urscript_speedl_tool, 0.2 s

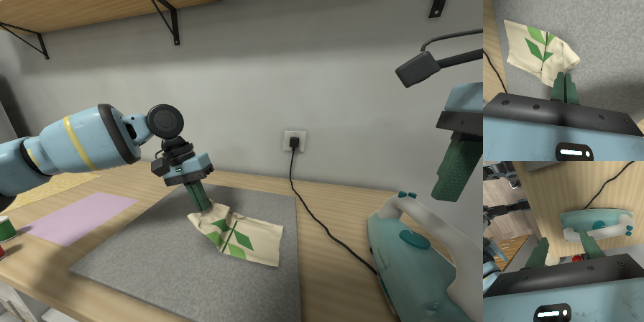R 244 103 139, 0 100 0, 27 0 96, 60. L -97 240 338, 32 94 -9, -90 33 27, 2. Camera 320, 0 34 94, 100 0 0

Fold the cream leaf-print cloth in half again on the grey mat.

speedl(in_tool([0.000, 0.000, 0.000, 0.00, 0.00, 0.00]), a=5) # right
rq_move(115) # right
speedl(in_tool([-0.003, 0.136, 0.052, 0.09, 0.02, -0.01]), a=5) # left
rq_move(246) # left
